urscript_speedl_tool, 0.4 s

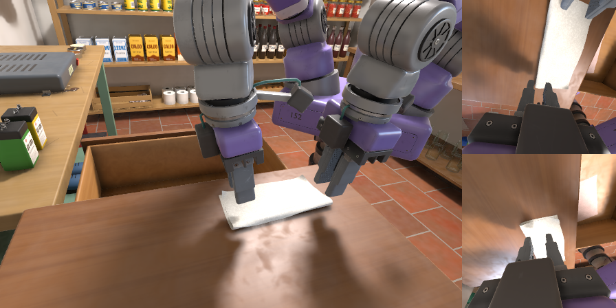R 31 259 312, 19 98 7, -26 -2 97, 27. L 173 258 331, -9 99 4, -35 -7 94, 20. Camera 1137, 3 54 84, 100 -6 0

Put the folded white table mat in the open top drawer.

speedl(in_tool([-0.014, -0.067, -0.006, -0.11, -0.02, 0.00]), a=5) # right
rq_move(202) # right
speedl(in_tool([0.000, 0.000, 0.000, 0.00, 0.00, 0.00]), a=5) # left
rq_move(200) # left
